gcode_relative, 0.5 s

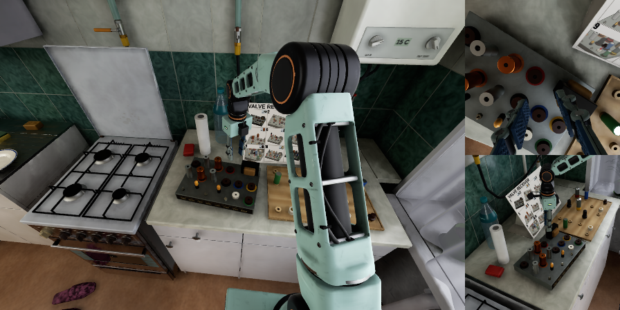R 576 186 174, 3 2 -100, 64 -77 0, 43. Base. Camera 1 142 713, 72 7 -69, 10 -100 0

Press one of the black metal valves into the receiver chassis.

G91 G1 X-36.5 Y-137.2 Z-16.0 A1.7 B-2.0 C-0.5 S43.5
